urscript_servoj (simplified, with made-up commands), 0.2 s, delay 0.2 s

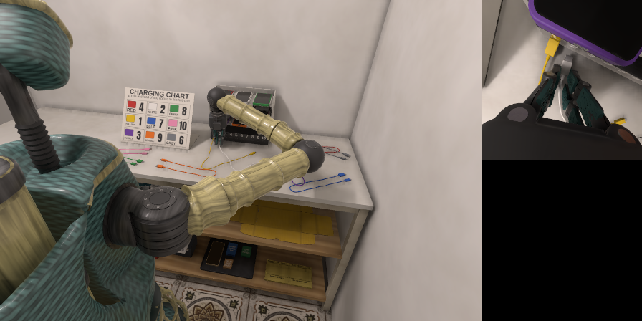R joints 87 47 102 105 83 94 -129, 771 -197 794, 17 2 -99, 10 -99 0, 15. Torso joints 402. Base. Camera -329 -453 1392, 84 11 -54, 15 -99 3
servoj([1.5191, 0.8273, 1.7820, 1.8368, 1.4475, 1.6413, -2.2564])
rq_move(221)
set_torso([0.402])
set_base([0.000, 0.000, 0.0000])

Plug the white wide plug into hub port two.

servoj([1.5206, 0.8172, 1.7790, 1.8249, 1.4452, 1.6404, -2.2493])
rq_move(243)
set_base([0.000, 0.000, -0.0001])
